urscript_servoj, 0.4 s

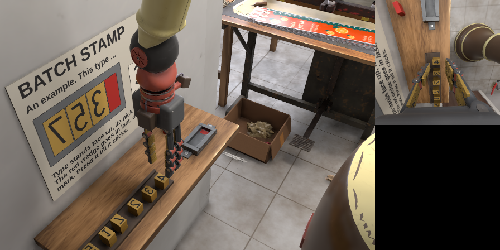R joints 4 26 44 91 1 19 -93, 528 -35 899, 0 0 -100, -100 3 0, 44. Torso joints 387. Camera 206 385 1476, 39 -63 -67, -85 -52 0
servoj([0.0744, 0.4508, 0.7723, 1.5893, 0.0161, 0.3274, -1.6283])
rq_move(170)
set_torso([0.387])

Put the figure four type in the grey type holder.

servoj([0.0698, 0.5386, 0.7923, 1.5303, -0.0097, 0.2737, -1.5993])
